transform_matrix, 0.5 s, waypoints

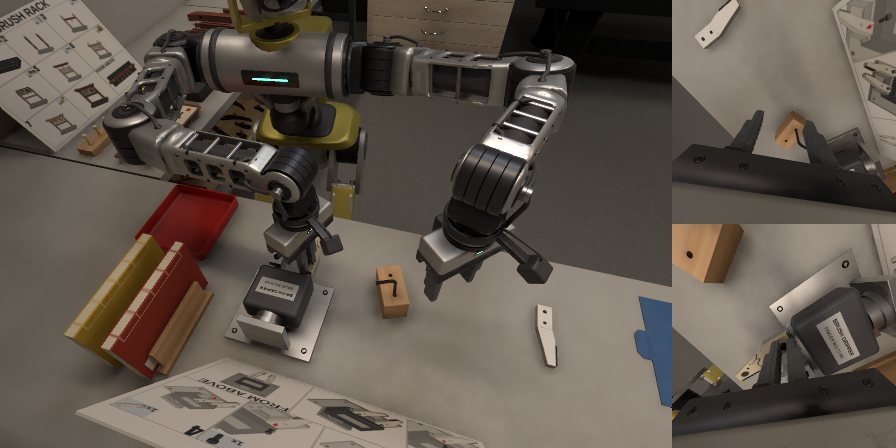R 419 128 81, 0 0 -100, 89 -46 0, 9. L 470 363 152, 0 0 -100, 61 -79 0, 55. Base. Camera 774 269 638, -62 -14 -77, -18 98 -4
right matrix: 0.465 0.885 0.003 0.419 0.885 -0.465 0.002 0.128 0.003 0.002 -1.000 0.081; gripper: 0.009
left matrix: 0.790 0.613 -0.002 0.470 0.613 -0.790 -0.001 0.363 -0.002 -0.001 -1.000 0.152; gripper: 0.055
base: 0.000 0.000 0.000

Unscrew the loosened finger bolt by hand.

right matrix: 0.727 0.686 0.003 0.419 0.686 -0.727 0.002 0.127 0.004 0.001 -1.000 0.082; gripper: 0.015
left matrix: 0.790 0.613 -0.001 0.470 0.613 -0.790 0.000 0.362 -0.001 -0.001 -1.000 0.152
base: -0.001 0.000 0.000
